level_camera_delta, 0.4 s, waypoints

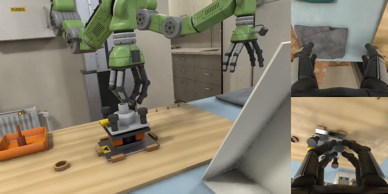R -53 154 586, 0 100 0, 79 0 61, 11, tips 19 -14 146, 18 13 147, -18 13 147, -18 -13 147. L 366 127 836, 0 100 0, -91 0 -41, 126, tips 18 74 147, 18 -74 147, -18 -74 147, -18 74 147. Base. Camera 280, -2 25 97, 100 9 0

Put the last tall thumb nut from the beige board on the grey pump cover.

R500500500500391500499t500501500i500500500m500500500r500500500 L500500500500500500500
